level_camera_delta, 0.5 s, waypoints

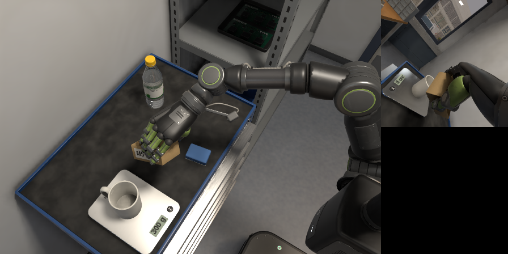R -56 698 368, -38 91 -18, -59 -39 -70, 67, tips 16 6 113, 25 92 112, 6 86 114, -11 87 111, -28 86 96. Camera 912, 2 85 53, 100 -2 0

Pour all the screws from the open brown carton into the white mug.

R449497390473495494483t504541492i498485502m500488498r500497500l500501499
